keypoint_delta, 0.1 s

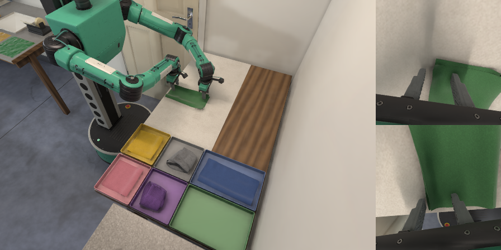R -82 986 1094, 5 99 11, -42 12 -90, 46. L 112 985 1015, 5 99 11, -41 12 -90, 46. Base. Camera 1013, 0 79 61, 100 0 0

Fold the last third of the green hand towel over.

R500494499 L503502502500500499501501498 B500500500
